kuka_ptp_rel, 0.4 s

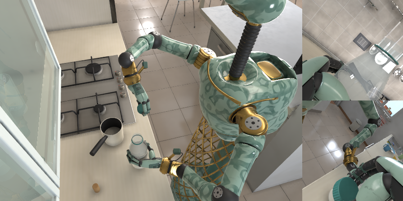R joints 107 34 89 86 -48 -76 -54, 382 -55 249, 1 0 -100, -25 97 0, 37, tips 13 13 104, 17 63 105, 3 62 106. L joints 71 47 57 110 -66 55 47, 432 49 139, 32 -95 0, -95 -32 1, 62, tips 13 -2 104, 17 -77 105, 3 -77 105. Torso joints 780. Camera 491 481 910, -17 -64 -75, -97 26 0

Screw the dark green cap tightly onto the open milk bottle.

R: PTP_REL {A1 -0.70, A2 -7.17, A3 3.98, A4 -6.66, A5 5.19, A6 -17.55, A7 -20.57}
R: GRIP(21.8)
R: SET_thumb({thumb_x -0.9, thumb_y -0.7, thumb_z 0.8})
L: PTP_REL {A1 -2.05, A2 -3.43, A3 -0.78, A4 5.57, A5 1.56, A6 3.44, A7 -7.65}
L: GRIP(47.0)
